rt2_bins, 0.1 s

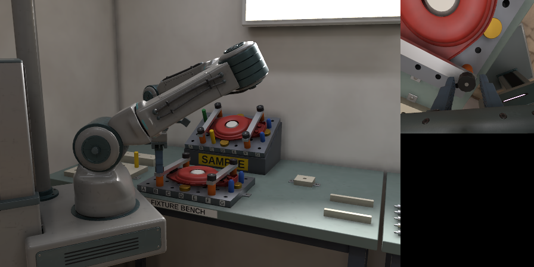R 277 204 84, 0 0 -100, -31 -95 0, 38. Base. Camera -140 -925 455, 44 87 -22, 90 -45 0

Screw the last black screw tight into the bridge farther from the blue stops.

0 128 128 128 128 128 169 166 128 128 128
